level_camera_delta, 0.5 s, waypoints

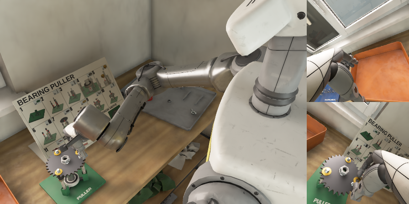R -246 688 583, 0 100 0, -66 0 76, 7, tips 17 35 122, 18 68 123, 7 47 74, -11 45 65. L -447 513 244, 0 100 0, 95 0 -32, 104, tips 9 10 133, 25 -112 135, 6 -113 135, -11 -113 131. Base. Camera 854, 0 63 78, 100 0 0

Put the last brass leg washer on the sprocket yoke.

R500502501500500500493t500503499i500497499m500500500r500500500 L500500500500500500500 B500500500
